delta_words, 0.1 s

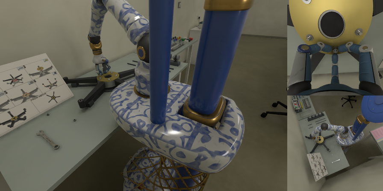R -315 442 942, 1 100 1, -95 1 -31, 20, tips 0 -18 133, 15 9 133, -16 9 133. Base. Camera 1296, -2 56 83, 100 3 0

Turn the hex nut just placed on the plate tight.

R right 1 near 1 ccw 27 close 1t500500499i500500500m501501500 B500500500
